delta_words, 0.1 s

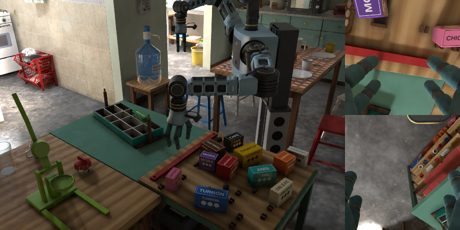R 39 474 1814, 0 100 0, 0 0 -100, 112, tips 19 -66 131, 19 66 131, -19 66 131, -19 -66 131. L 11 634 1046, 0 100 1, -50 1 -87, 60, tips 19 39 131, 19 -38 131, -19 -38 131, -19 39 131. Base. Camera 779, -1 45 89, 100 2 0

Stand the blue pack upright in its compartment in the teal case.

R right 0 L right 34 down 9 near 71 ccw 4 open 1t500500500i500500500m500499500r500501500 B500500500
